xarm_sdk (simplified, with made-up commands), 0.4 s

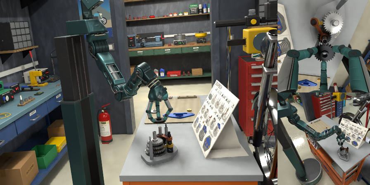R 532 -293 162, 0 0 -100, -99 11 0, 50, tips 0 -28 150, 31 18 152, -31 18 152. Base. Camera 972 -1595 633, -37 90 -24, 93 36 -9
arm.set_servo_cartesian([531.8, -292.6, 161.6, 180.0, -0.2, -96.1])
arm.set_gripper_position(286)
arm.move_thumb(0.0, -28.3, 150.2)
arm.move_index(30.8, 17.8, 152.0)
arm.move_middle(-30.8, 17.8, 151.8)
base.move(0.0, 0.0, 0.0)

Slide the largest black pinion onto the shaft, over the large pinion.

arm.set_servo_cartesian([543.5, -320.5, 153.4, 180.0, -0.2, -96.0])
arm.set_gripper_position(199)
arm.move_thumb(0.0, -10.7, 142.7)
arm.move_index(2.0, 0.9, 138.1)
arm.move_middle(-2.8, 1.5, 138.2)
base.move(-0.1, 0.0, 0.0)
